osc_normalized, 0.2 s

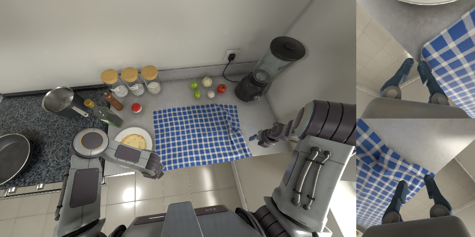R 284 -438 1016, 0 0 -100, -57 -82 0, 32. L 207 104 933, 0 -1 -100, 57 -82 0, 9. Base. Head -7 69. Camera 215 -7 1656, 36 -4 -93, -12 -99 0

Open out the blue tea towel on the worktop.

[0.018, -0.002, 0.000, 0.002, 0.001, -0.042, 0.10, -0.027, 0.063, 0.131, 0.006, 0.002, 0.043, 0.65, 0.000, 0.000, 0.000, 0.000, 0.000]
